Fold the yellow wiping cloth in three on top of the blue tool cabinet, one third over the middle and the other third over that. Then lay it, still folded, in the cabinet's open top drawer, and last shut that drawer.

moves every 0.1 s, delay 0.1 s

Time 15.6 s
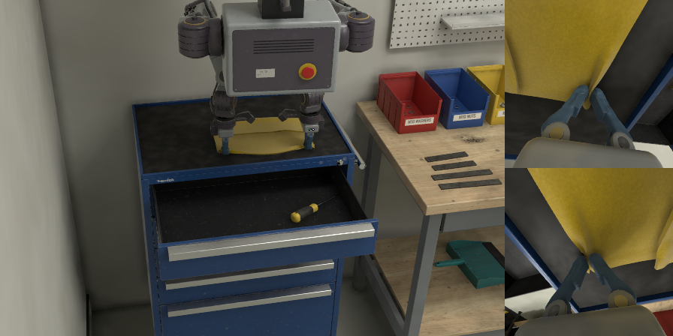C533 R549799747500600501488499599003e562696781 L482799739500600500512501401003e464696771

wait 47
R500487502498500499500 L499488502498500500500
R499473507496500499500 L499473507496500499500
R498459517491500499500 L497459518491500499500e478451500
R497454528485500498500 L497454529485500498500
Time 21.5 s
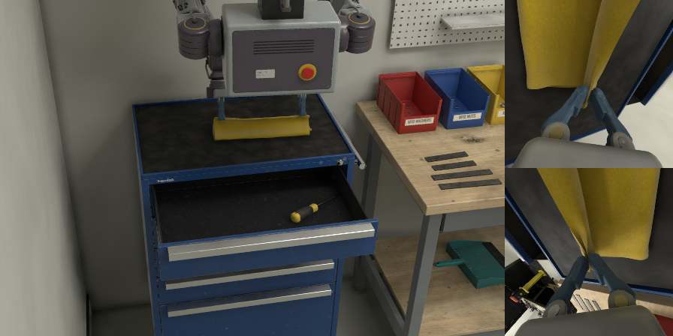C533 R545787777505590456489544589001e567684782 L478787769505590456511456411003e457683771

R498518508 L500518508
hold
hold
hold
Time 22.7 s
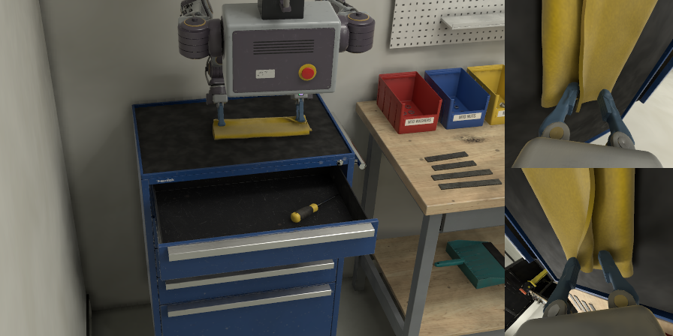C533 R545794781506587450490550586029e562694781 L478794774506587450511450414029e461693771

R500487513501514495500 L498487512501486505500
R500487511502519494500 L497487510501481506500
R500488507502522493500 L497488507500478507500
R501489505502523493504 L497488506500477507504
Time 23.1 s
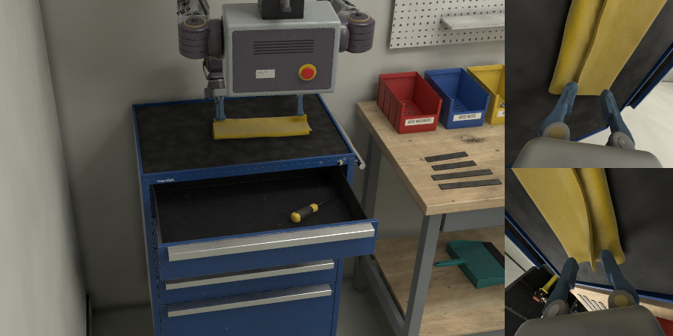C533 R545790785502587451508548587033e564691782 L477790777509587452528452417033e459690771

R502488505502524493500 L497489504500477508500
R503488504502524493500 L497489503500477508500
R504488503502524493500e523493501 L496489501500476508500
R504489501502524493504 L495488500501476508504
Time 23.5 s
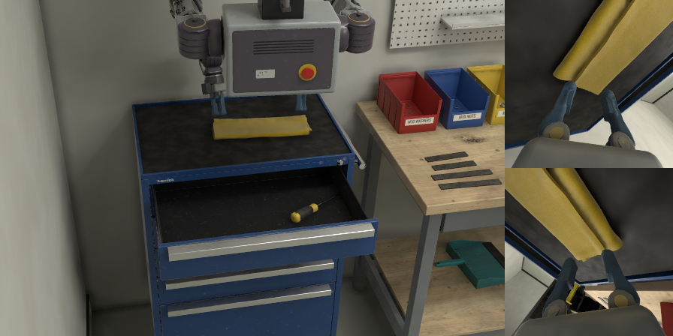C533 R545786786497589454535544582037e570688782 L476786779514589456554456428037e453687770

R505490499502523493500 L495489497501477508500
R506490497502523492500 L495490496501477507500e475493493
R507492495502523492500 L495492493500477507500
R507494493502524493503 L495494492500477507503
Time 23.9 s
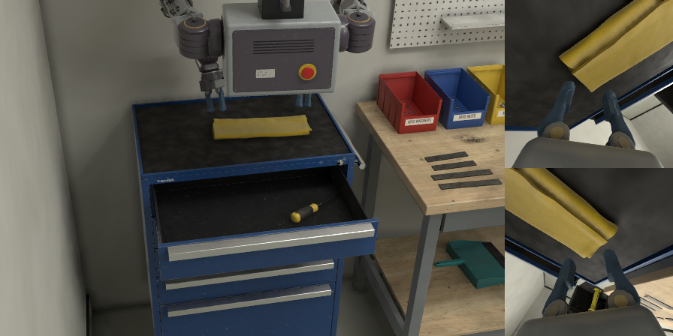C533 R547783786492590458560538570041e578686782 L474783778517591461575463446041e446684768

R507498491502524493500 L496497490500477508500
R505501490502524493500 L497501489500477508500
R504504490502523492500 L498504489500476508500
R503507490502523493504 L499507490500476507504
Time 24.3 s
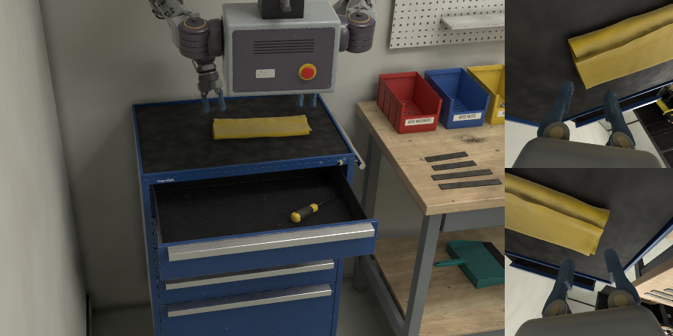C533 R549782783489592463580530551044e586684781 L473782774519592467590470468044e439683766

R502509491502523493500 L500509492501477507500
R501510492502523493500 L501510493501477508500
R500510494502524493500 L501511494501477508500
R499511495502523493500 L502511495501478507500
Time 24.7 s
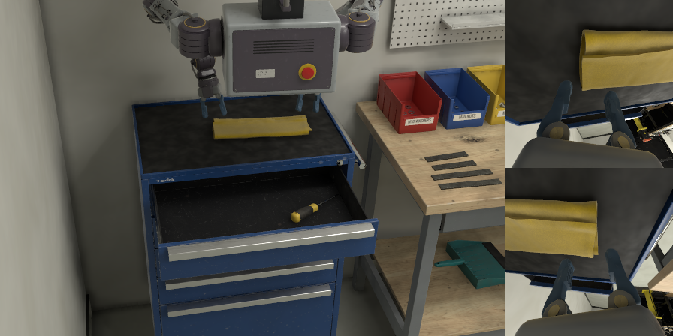C533 R550785780488594469594521528048e590686781 L473785772519594472598479494048e435685764

R499508497502516495500 L501508496500484505500
R499504498501508497503 L501504498500491503503
R500501500 L500501500500497501500
hold
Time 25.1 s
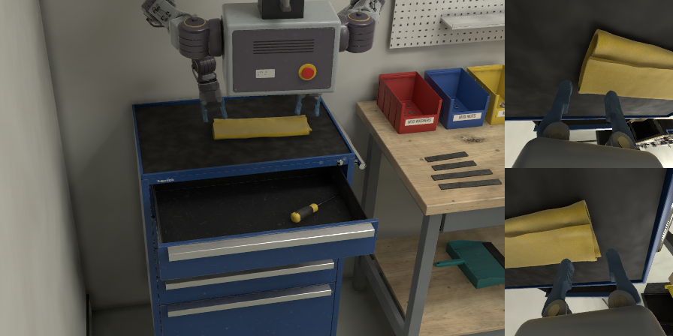C533 R550787779488595472598516511050e591689780 L473787771518595476598485511048e434688764

hold
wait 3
R499508502 L501508504
R499516504500501500500 L502516507
R499524504 L502524506500501500500
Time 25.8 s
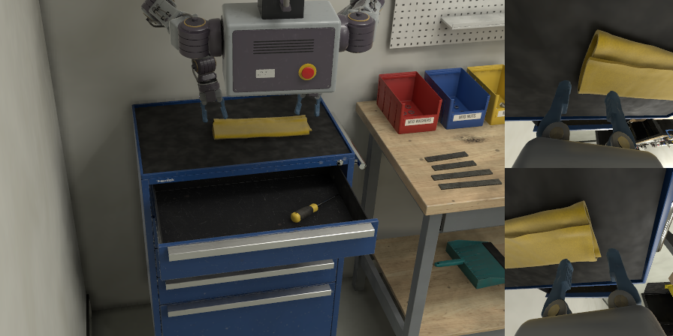C533 R550788779488595472598515511051e591689780 L474788771518595476598485511051e434688764

R500526502e494521499 L501526504
R500524501 L500524501
R499518500 L500519500
R497511500 L503511500
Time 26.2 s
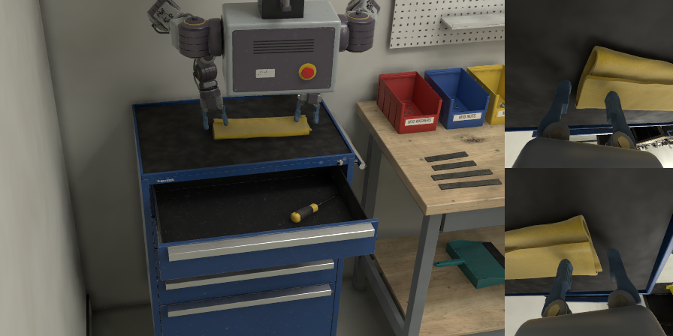C533 R549795780488595472598515511051e588696781 L474795772518595475598485511051e438694765

R494505500501500500486 L506505501501500500486
R492503499 L508504501e502507500
R490503499500500501473 L510504501501500499473
R488503499 L512503501
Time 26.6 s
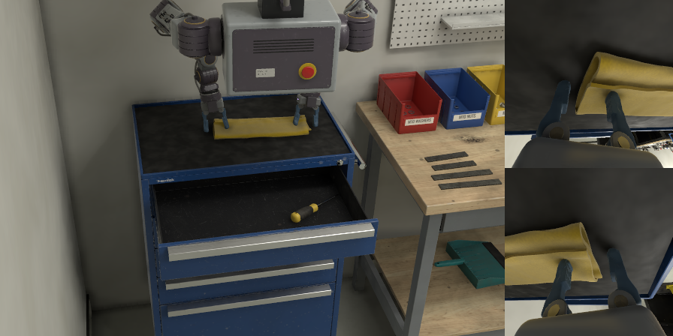C533 R549798780489596473599514510053e587697781 L474798773516596476598487511053e439696765

R488503498500500502460 L514503501500501497464
R489503498 L512503500
R490503497 L508502500
L504503499
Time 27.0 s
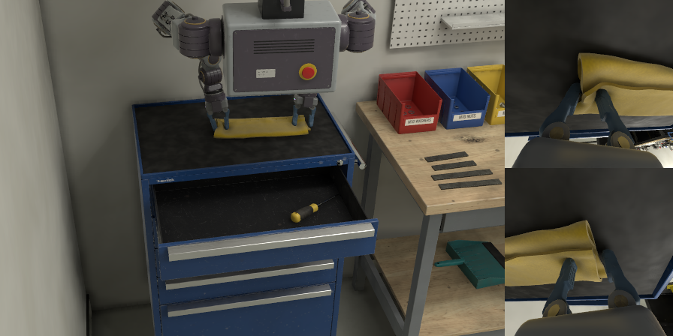C533 R546798781489596473598514510032e585698781 L479798773518595476598484510016e441697766

R498502498500500500490 L503503499500500500493
R501502499500500500493 L502503499500499500493
R501502499500500500494 L501503499500499501495
R501502499500500500495 L500502499500500501495
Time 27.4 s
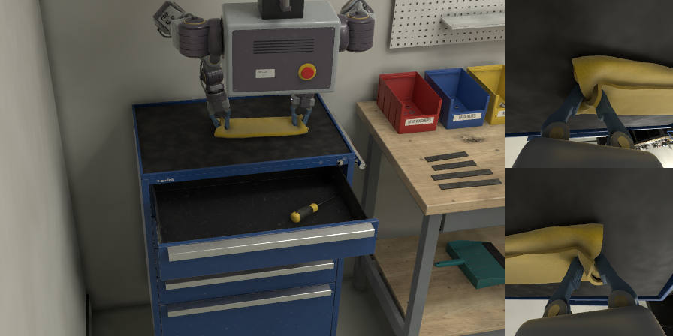C533 R543798780487595473598516510010e584698781 L480798773518595476598484510009e441697766

hold
hold
hold
L499503498
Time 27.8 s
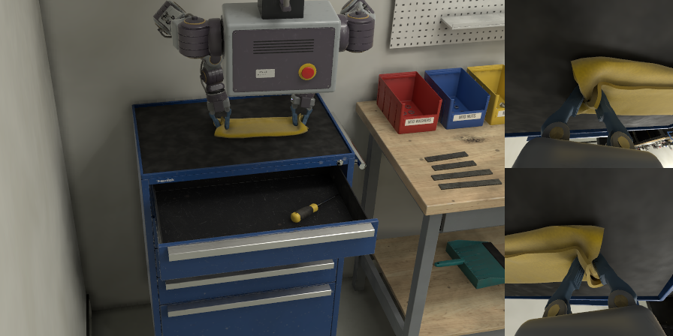C533 R543798780487595473598516510008e584698781 L480798774518595476598484510007e441697766

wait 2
R502491498 L499491498
R502479497 L499480496
R502467493 L500468493
R501461490 L501461489
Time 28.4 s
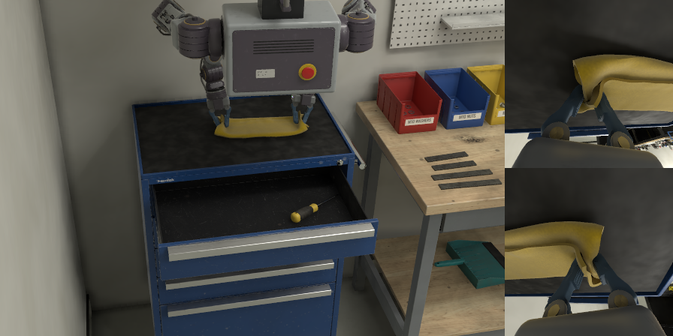C533 R544794779487595473598516510007e585696781 L480795773517596476598485510007e440695766

R502461483 L502461483
R502465479 L502465479
R502477482 L501476482
R502488490
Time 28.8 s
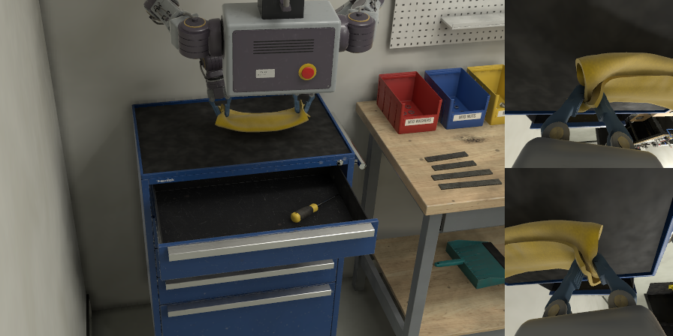C533 R544782774487596473598516510007e591687781 L480782767517596476598485510007e435686764

hold
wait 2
L500500500
hold
B499500500
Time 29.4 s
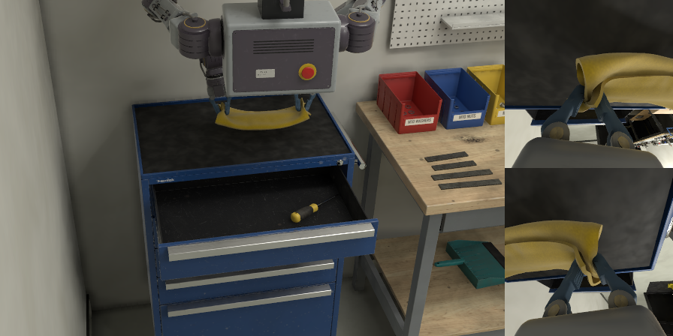C533 R545780773487595473598516510007e592685780 L480780766517595476598485510007e434684764

B493500502
B483500505
B472499508
B462499510
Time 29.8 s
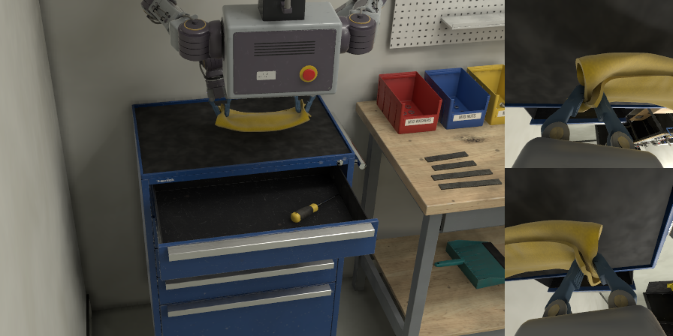C533 R544780768488595473598516511007e592685777 L480780761518595476598485511007e434684760

B453500512
B445500515
B439499517
B436498517
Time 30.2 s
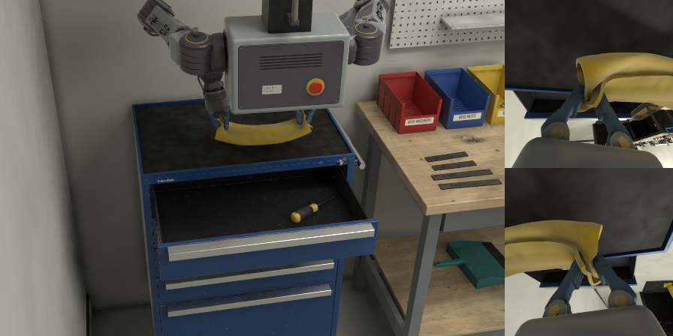C533 R544780748489595472598516515007e591685760 L480780738518595477598485515007e434684737

B434498517
R500500500 B434498518
B436499518
B440499517
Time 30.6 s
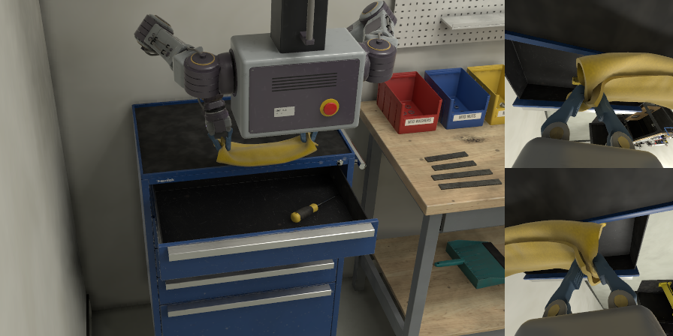C533 R546780723490595472597516520007e592685736 L482780710520595478597485519007e437684704

B446499515
B453499513
B461500510
B471500507
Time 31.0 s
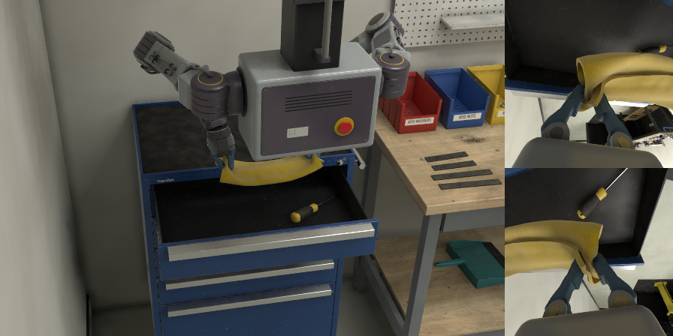C533 R548780698491595471596516524007e593685715 L485780682521595479596485524007e440684676

B482500505
hold
hold
hold
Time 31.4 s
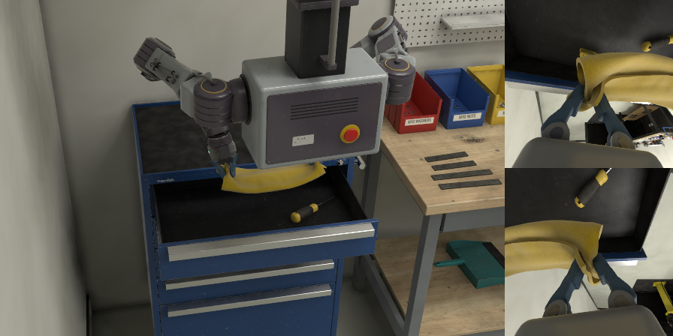C533 R549780692492595471595516526007e594685707 L486780675521595479595485525007e441684666

hold
hold
hold
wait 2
R486501500500501500500 L485501502500501500500
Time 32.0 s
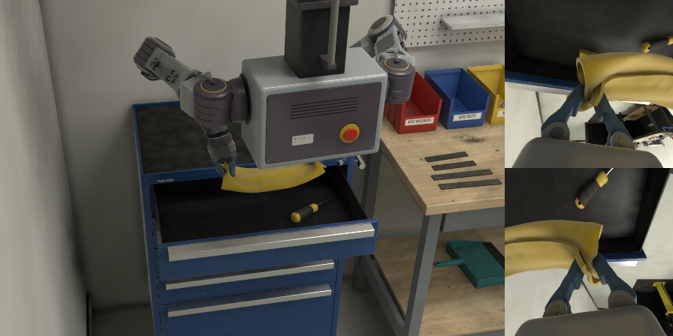C533 R549780693492595471595516525007e594685708 L486780676521595479595485525007e441684666

R470504500500502500500 L469503504500502500500
R454510499500502500500 L452510507500502500500
R446519499500503500500 L445519507500503500500
R449532499500503500500 L446532507500503500500
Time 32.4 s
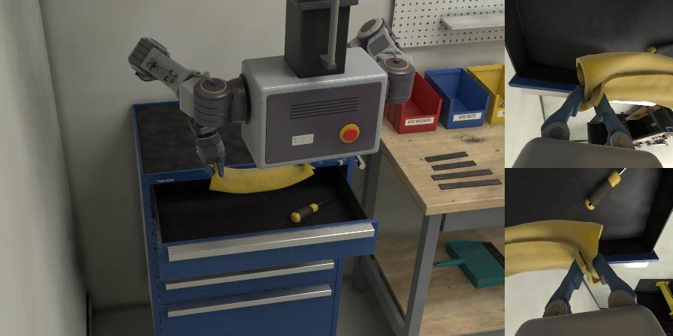C533 R539782693491595471596516524007e587687708 L476782677521595478596484523007e438683664

R454544499500504500500 L452544506500503500500
R465554499 L464555505
R475561499 L474562503501502500500
R484566500 L484566502
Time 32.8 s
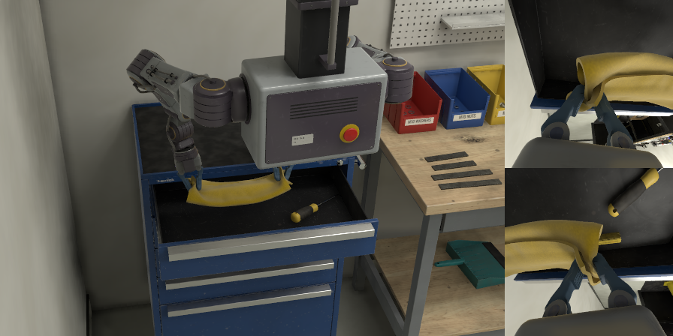C533 R524797692491595471597515520007e570699705 L461797679521595477597484520007e437691663

R491568500 L490567501
R496566500 L495565500
R499562500502501500500 L498561500501500501500
R501552500 L500551500
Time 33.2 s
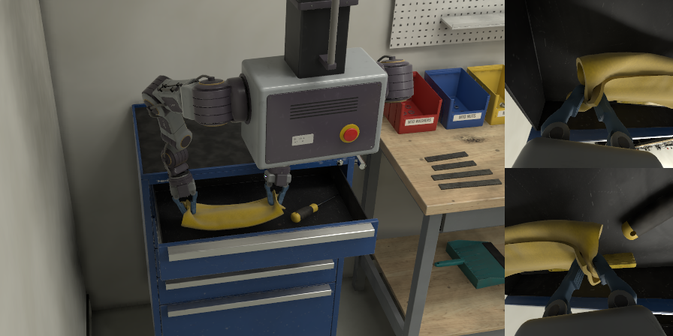C533 R521819692491595470597515519007e560717694 L457819680521595477597484519007e445710664

R501540501502501501515e487549441 L501540500501500501515
R499523501502500501500e495533458 L500525500
R499510501501499501529e500515482 L498513499501500501529
R502503502e503500502 L495505500
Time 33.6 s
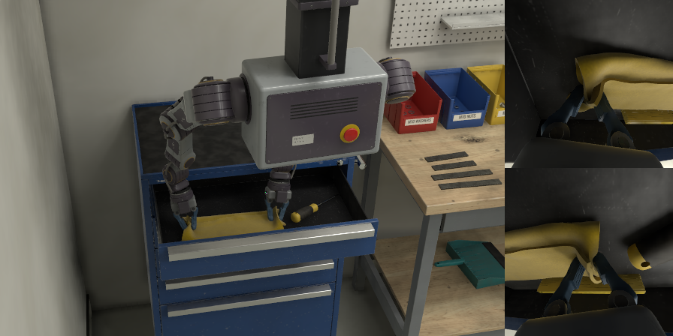C533 R521832692490595471597515518013e554733676 L456832679520595477597484519011e455726661

R506502502 L494502499
R507501502 L495501499
hold
hold
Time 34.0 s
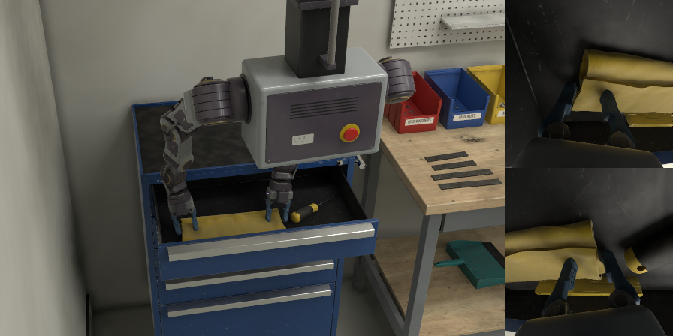C533 R522832693490595471597516519036e555732678 L455832679520595477597484519036e456727660

hold
hold
hold
R501492500 L500485500
R501483500 L500468500
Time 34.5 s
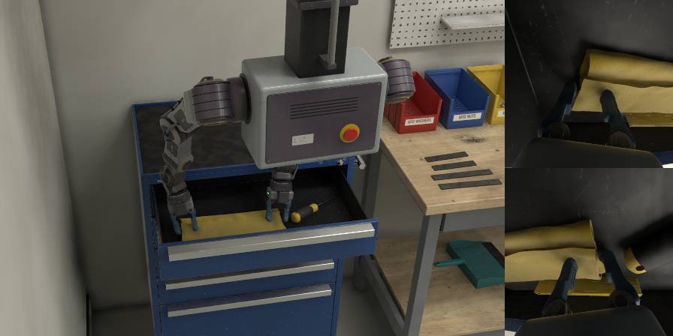C533 R523832693490595471597516519036e556732678 L454832679520595478597485519036e456727660

R499472501 L500449499
R498464501 L502438495500500500497e456438504
R499458499500499500500 L506435486502499501500e455436494
R500455499 L511436478505500502491e457439484
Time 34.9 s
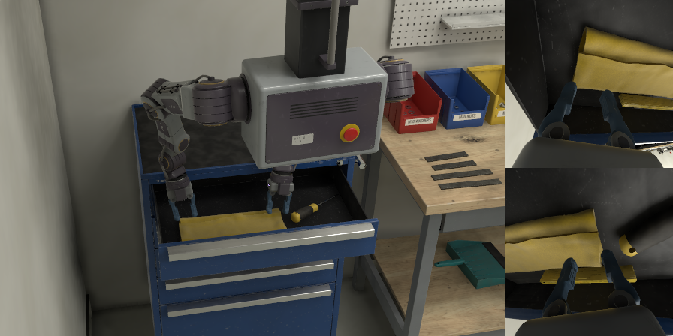C533 R523823693490595472597515519036e558722690 L454816678519596479597485519036e444711663

R500456499 L516444467508500504500e461449476
R500458499 L521453456509499505492
R500462499 L524465447510499505500
R500466499 L527475442510499505490
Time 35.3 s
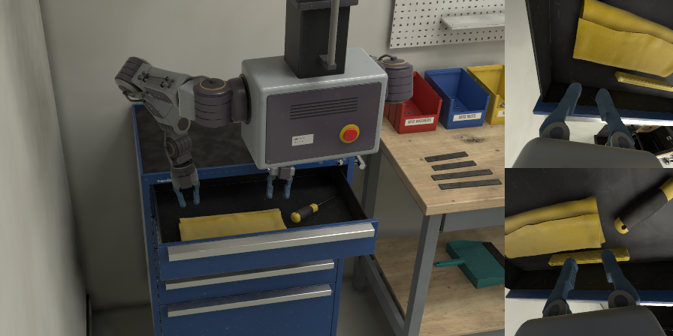C533 R523809693490596472597516519036e562708699 L460798667514598488598489519020e430693656

R500471500 L528485439511499505500
R500474499 L529493438511499506492
R500476500 L529500437511499506500e494532485
R500478500 L529505440511499505492
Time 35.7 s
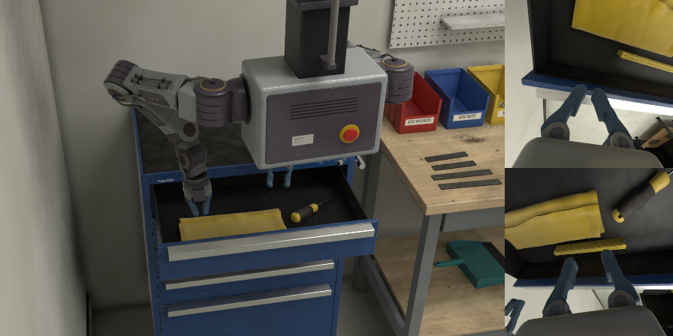C533 R523799693490596472597516519036e564699703 L469793647507600501598493518006e425692649

R500483500 L523509450509499504500
R500487499 L517511461507499504500
R500490500 L513512470505499504500e503536481
R500491500 L511512474505499503500e514539495
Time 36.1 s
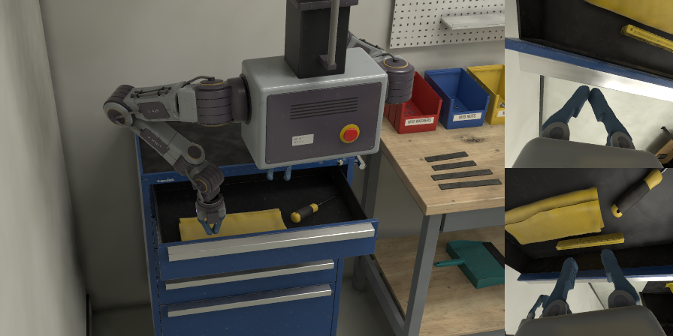C533 R523793693490596472597515519036e566694704 L477796631502599511598496519000e424706643

R500490500 L510520474505499504500
R500487500 L509534475507500505500
R501486500 L510546480507500504500e547559501
R501488500 L509549490e524539482
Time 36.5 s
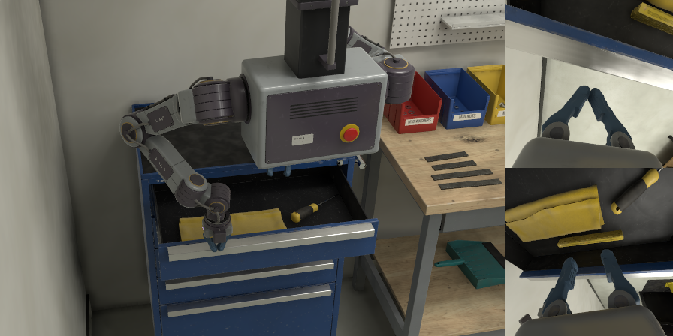C533 R523790693490595472597515519036e566691705 L480802622497599516598499520000e433722643

R500492500 L505541498e504519476
L500525502
hold
hold
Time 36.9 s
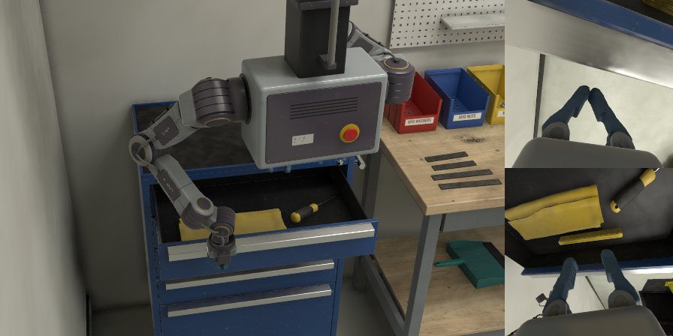C533 R523787693490595472597515519036e567688705 L482816620496598520598500520000e438732638

hold
hold
L498500510
L496501521
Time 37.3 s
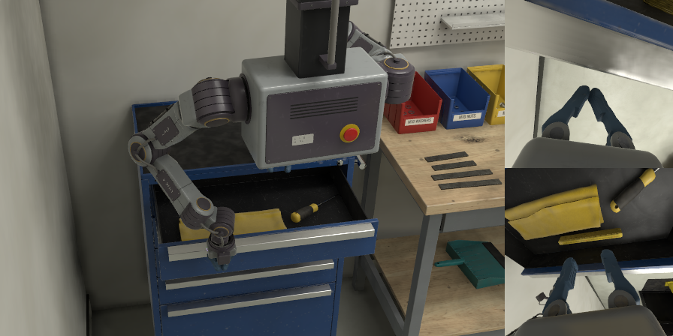C533 R523787693490595472597515519036e567688705 L482817620496598520598500520000e438732637

L493500535
L491500544
L489499552
L487499560
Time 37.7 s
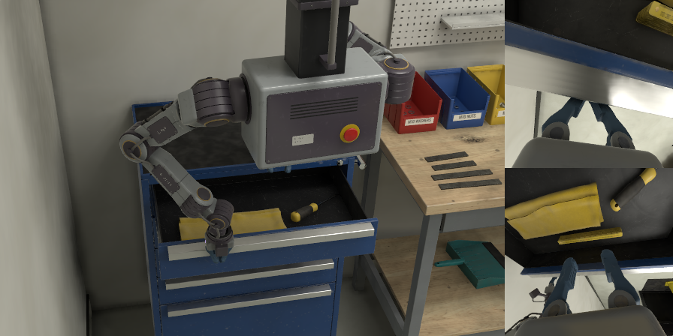C533 R523787692490595472597515519036e567688705 L480818630496598519598500519000e433727636

L486498566e493487505
L486498565e497490510
L487497562e501492514
L487497563
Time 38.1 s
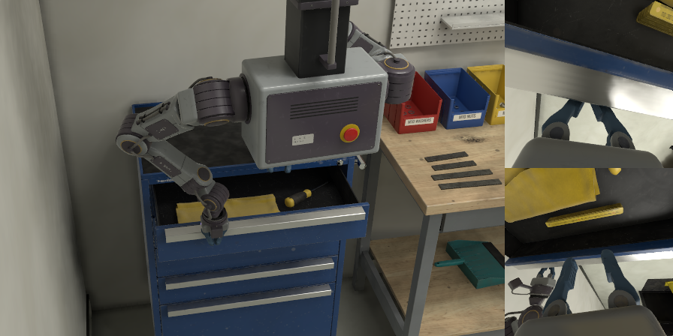C533 R523787692491595472597515519036e567688705 L476818650496598519598500519000e430723637

L487497564
L487497564
L487497563
L487497563e514496522
